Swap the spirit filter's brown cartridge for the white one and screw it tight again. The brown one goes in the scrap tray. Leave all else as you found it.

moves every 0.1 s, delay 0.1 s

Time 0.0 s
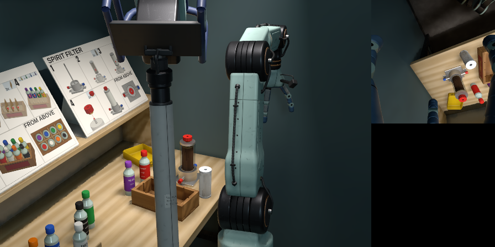C522 R569632607501600501402501480142t500418647i571541647m429541647e538568526

hold
B502498505
B506494518
B511488535
B516483550
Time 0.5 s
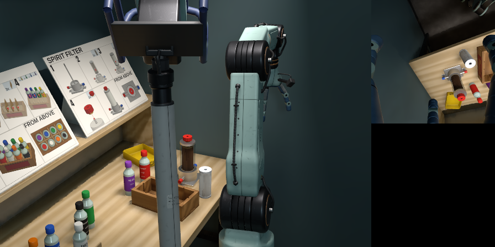C522 R565632611501600501403501475142t500418647i571541647m429541647e539568528

B520479561
B521478564
B521479564
B518481557
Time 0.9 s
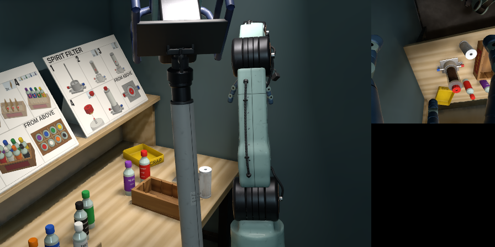C522 R552632627500600501410501457142t500418647i571541647m429541647e542568540

B514485545
B509490530
B504496514
hold
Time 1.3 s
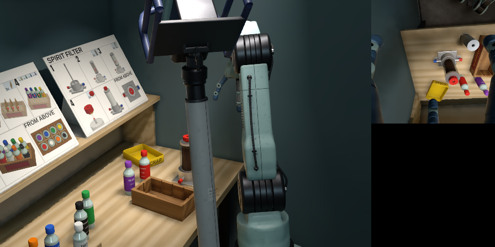C522 R544632633500600501414501448142t500418647i571541647m429541647e543568546

hold
hold
hold
hold
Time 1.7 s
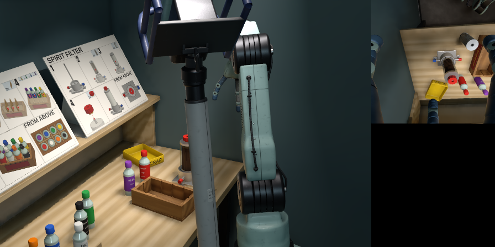C522 R544632633500600501414501448142t500418647i571541647m429541647e543568545

hold
R495500500500505500500t500504500i496498500m504498500
R489500501500512500500t500512500i490494500m510494500
R482501502500521500500i490494500m510494500
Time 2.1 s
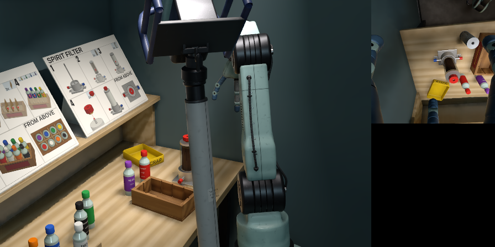C522 R542632633500600501410501456137t500423647i566538647m434538647e542569546

R476501503500527500500t500510499i491495499m509495499
R471502503500532500500t500507500i491495500m509495500
R470503503500534500500t500506500i490495500m510495500
R469505503500535500500t500505500i490494500m510494500
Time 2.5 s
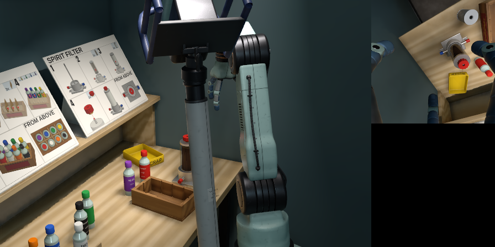C522 R530633634501600501400501501111t500434647i554532647m446532647e541569548

R469506503500536501500t500506500i490494500m510494500
R470508503500535501500t500507500i490494500m510494500
R471510503500535500500t500508500i490494500m510494500
R472513503500535500500t500508500i490494500m510494500
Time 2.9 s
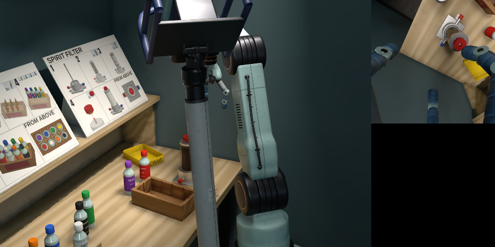C522 R516636635501600500415501553088t500443647i543525647m457525647e538571551

R472516502500536501500t500509500i490494500m510494500
R475518502500535501500t500509500i495498500m505497500
R478521502500536500500t500509500i496498500m504498500
R481525502500537500500t500511500
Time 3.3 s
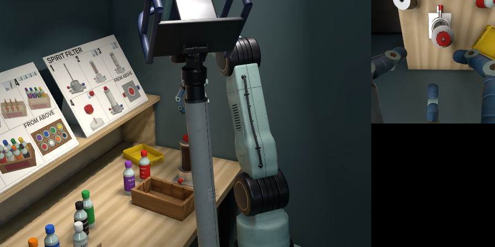C522 R505644636501600500455501589068t500453647i535520647m465520647e534573556

R485527501500535501500t500507499i488493497m512493497
R491528501501533501500t500504500i499499500m501499500
R494525500501530500500t500509498i490494497m510494497
R497518500500522500500t500502500i505503501m495503501
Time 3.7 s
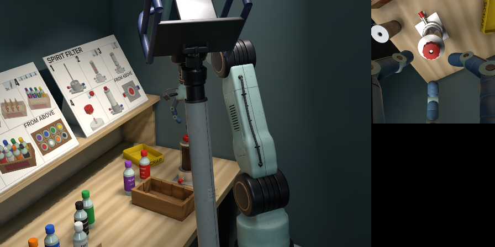C522 R500656637500600500504500600054t500462646i529517646m471516646e532575558

R499513500500515500500i504502501
Rt500497501
R501501500500502500500
hold
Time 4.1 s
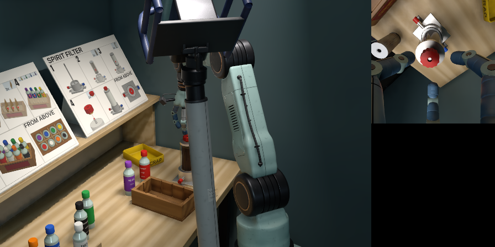C522 R500659637500600500518500598059t500462646i532519647m467519646e532575559

R500500500
R500501499
R501506497
R501511496
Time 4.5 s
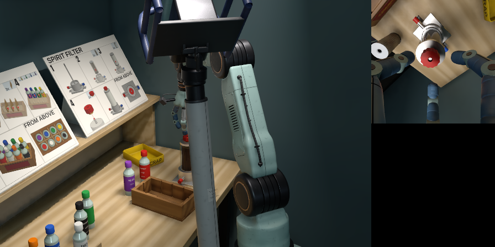C522 R500660636501600500518500598059t500462646i533519647m467519646e532575559

R501515497
R500517498
R500514499
R500511500
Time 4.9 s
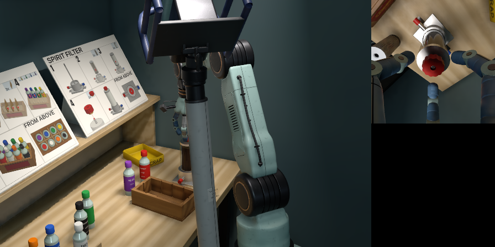C522 R500667635501600500518500598059t500462647i533519647m467519646e531576560

R500506500
hold
hold
Rt500505500i495497500m504498500
hold
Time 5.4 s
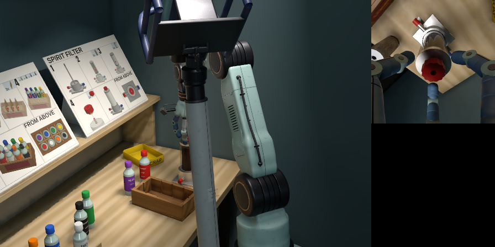C522 R500668635500600500517500598058t500463647i532518647m467519646e531576560

Rt500505500m504498500
Rt500505500i495497500m504498500
Rt500505500i495497500m504498500
Rt500505500i495497500m504498500
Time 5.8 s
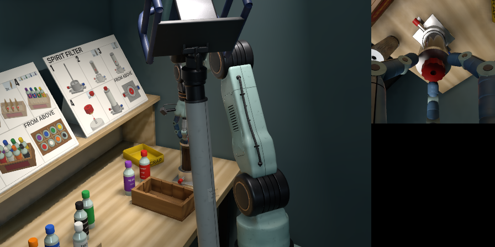C522 R500668635500600500517500598045t500470646i526515647m473516646e531576560

Rt500505500i495497500m504498500
Rt500505500i495497500m504498500
Rt500505500i495497500m504497500
Rt500505500i495497500m504497500
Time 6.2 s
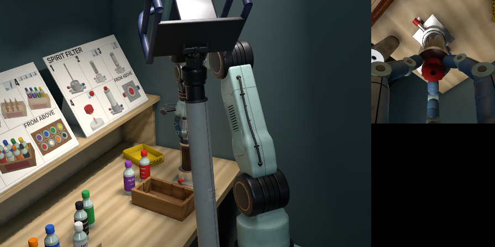C522 R500668635500600500517500598033t500476646i520512647m477514646e531576560

Rt500505500i498499500m504497500
Rt500505500i500500499m501499500
Rt500511495i484491492m514492493
Rt500520489i472484482m526485484
Rt500522488i470482480m529484482
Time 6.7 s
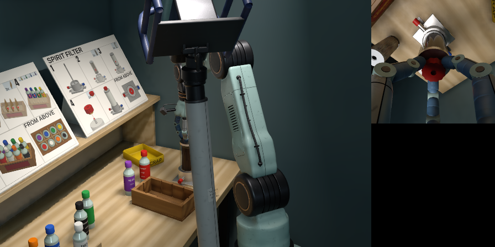C522 R500669635500600500517500598027t500480646i518511646m480512646e531576560

Ri471483481m528484483
hold
Rm527485483
hold
R500500500500499501500
R500500500500498501500
R500499500500496500500
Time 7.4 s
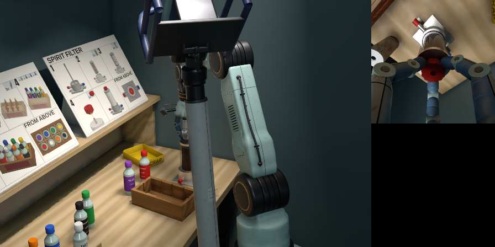C522 R500669635499600500516500599026t500480646i518510646m480511646e531576560

R500500500500492500500
R500500500500489500500
R500499500500486500500
R500500500500482500500
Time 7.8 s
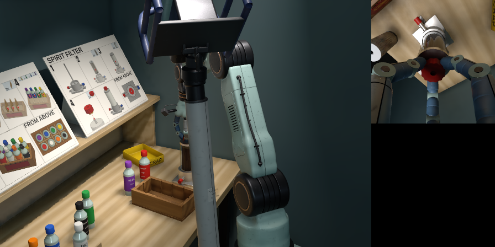C522 R500669635500600500500500600026t500480646i517510646m480511646e531576560

R500500500500478500500
R500500501500472500500
R500500501500462500500
R500499501500455501500t500523487i471483480m530486482
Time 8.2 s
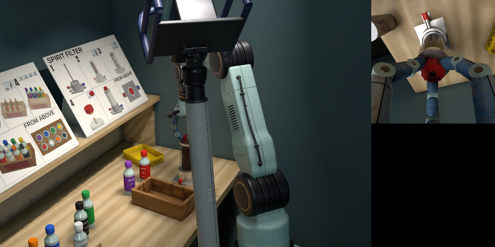C522 R500669635500600500458500591026t500480646i517510646m479511646e531576560

R500500501500451501500t500526485i468481476m533484478
R500500501500451500500t500528482i465479472m536482474
R499499501501450500500t500530481i463479470m537481472
R499499501500450501500
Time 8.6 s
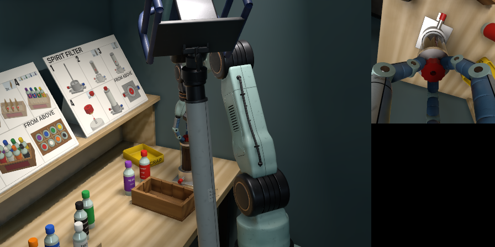C522 R501669635500600500407500538026t500480646i518510646m480511646e531576560

R499499501500450501500m536481473
R498499501500450500500
R498499501500451500500
R498499500500451501500
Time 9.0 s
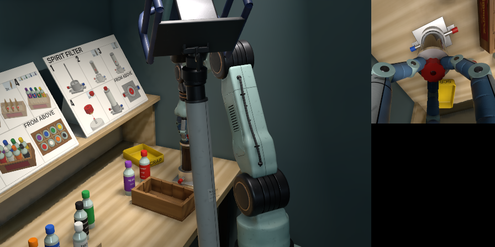C522 R501669635500600500407500463026t500480646i518510646m481511645e531576560

R498499500500451501500
R498499500500451501500
R497499500500451501500
R497499499500450501500
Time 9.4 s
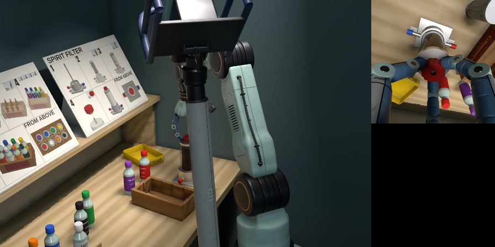C522 R501669636500600500457500410026t500480646i518510646m481511646e531576560

R497499499500451501500
R498499499500454501500
R498499498500471500500
R498499498500489500500
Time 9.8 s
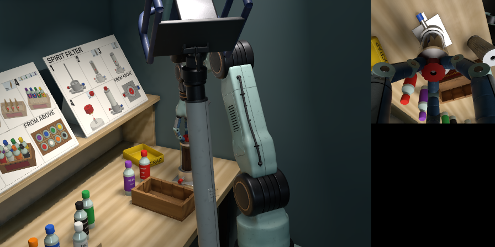C522 R501668636500600500517500401026t500480646i518510646m481511645e531576560

hold
hold
R500500499500500500500
hold
hold
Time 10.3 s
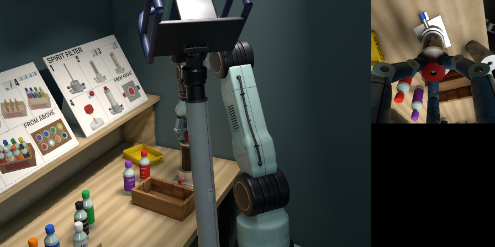C522 R501669636500600500520500402026t500480645i518510646m481512646e531576560

hold
R500500500500500500500
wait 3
Rt500528483i464480472m535481475
R499499499500503500500t500514493i481489489m519490490
R498499498500509500500t500499500i500500501m500500501
R498499498500526500500t500498500i501501500m498501500
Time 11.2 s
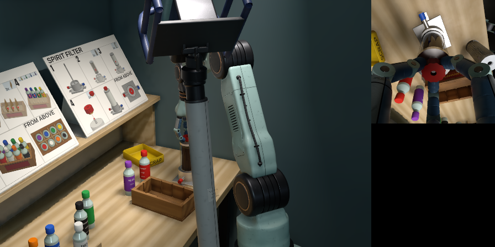C522 R501668636500600500516500401026t500480646i519509646m481512646e531576560

R499500498500544500500t500497500i502503500m495502500
R499500499500552500500t500494500i505506499m493503500
R500500500500554500500t500493500i506506499
R501500500500553500500t500493500m497501500
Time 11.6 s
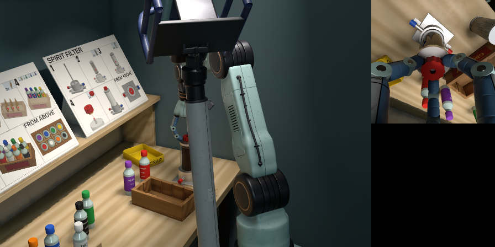C522 R500668635500600500452500412038t500474646i523513647m476514646e531576560

R501500500500553500500t500497500i502502500m499500500
R500500500500553500500i500500501
R500500500500554500500t500501500i499499500
R500500500500553499500i499499500
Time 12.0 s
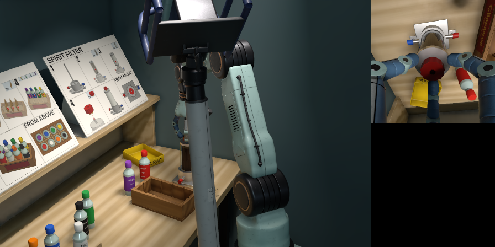C522 R501668635500600500403500474045t500469646i527516647m474515646e531576560

R500500500499554499500
R500500500500554500500
R500501501500554500500
R500500500500553500500
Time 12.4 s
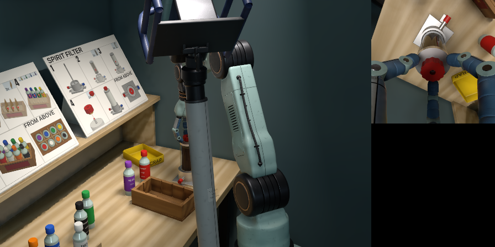C522 R501668635500600500415500553044t500470646i526515646m474515646e531576560

R500500500500553500500
R500500500500554500500
R500500500500553500500
R500500500500554499500
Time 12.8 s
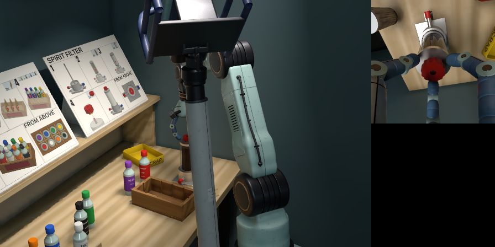C522 R501668636500600500481500598044t500470646i526515646m474515646e531576560

R500500500500554499500
R500500500500553500500
R501500500500553500500
R501500500500553500500
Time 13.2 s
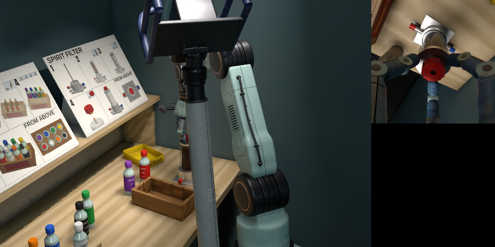C522 R501668636500600500559500580044t500470646i526515646m474515646e531576560

R500501500500552500500
R500501500500553500500
R500500500500553499500
R500500500500553499500
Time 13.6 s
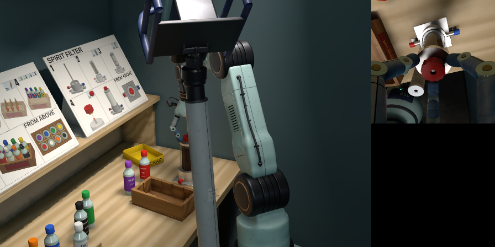C522 R501669636500600500599500512044t500470646i526515646m474515646e531576560

R500500500500553500500t500504500i496498500m503498500
R500500500500554500500
R500500500500549499500t500504500i496498500m503498500
R500500500500531499500t500504500i496498500m503498500
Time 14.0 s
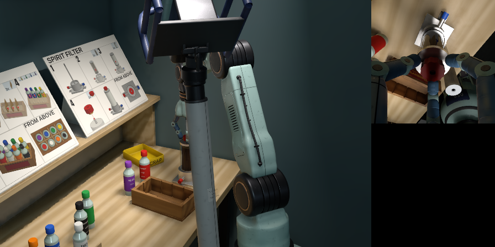C522 R501669636500600500578500437038t500473646i523513646m476514646e531576560

R500500500500511500500t500504500i496498500m503498500
Rt500504500i496497500m503498500
R500500500t500499500i496497500m504498500
Rt500501500i499499500m501500500
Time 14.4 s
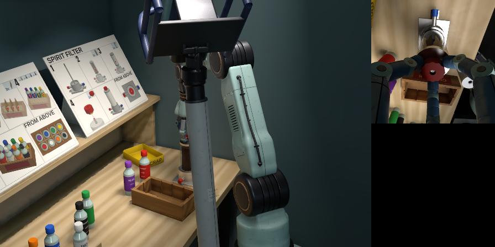C522 R501669636500600500565500424031t500475647i520511647m479512647e531576560

Rt500508497i490494495m509495496
Rt500516494i482489490m517490491
R500500500500496500500t500520490i476486485m523487486
R500500500500477500500t500519491
R500500500500457500500m522487487
R500499500500447500500
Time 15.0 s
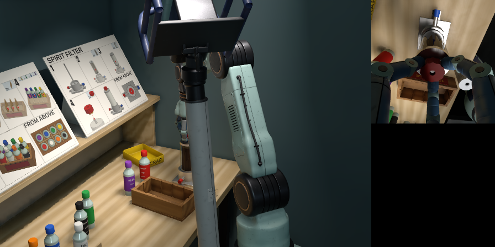C522 R501669636500600500581500441028t500478646i518512646m481511645e531576560

R500499499500446501500
R500499499500445501500
R500499499500446500500i479484487m523489488
R500499499500446500500
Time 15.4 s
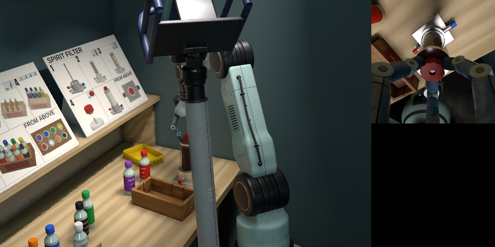C522 R501669636500600500598500519027t500478646i517512646m480510645e531576560

R500499499500446501500
R500499499500445501500
R500499499500446500500
R500499499500446500500
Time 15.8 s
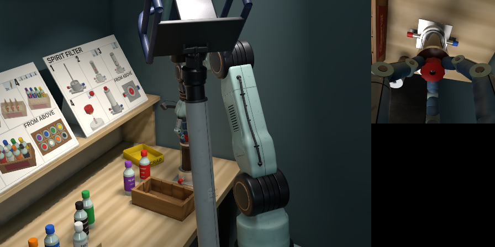C522 R501669636500600500553500585027t500478646i518512646m481510645e531576560

R500499499500446500500
R501499500500445500500
R501499500499445500500i479484486
R501499500499446500500
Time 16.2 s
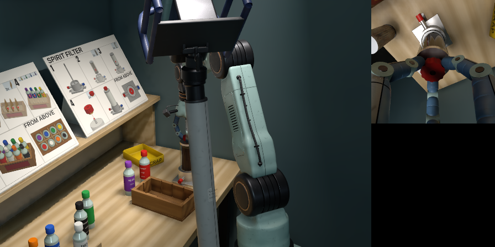C522 R501669636500600500473500596027t500478646i518511646m481510646e531576560

R501499500500446501500
R501499499500446501500
R501499500500447500500
R501499500500446500500
